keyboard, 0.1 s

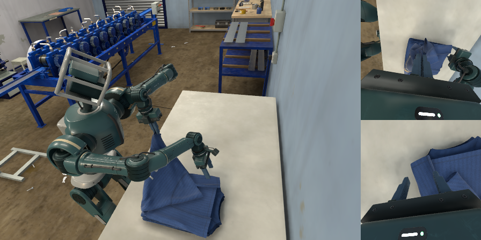R 82 882 790, 32 94 -9, -28 0 -96, 60. L -167 707 905, 25 97 -7, 93 -26 -26, 3. Base. Camera 1817, -4 58 81, 100 7 0

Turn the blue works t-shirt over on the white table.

R> d1 f4 s1 L> x3
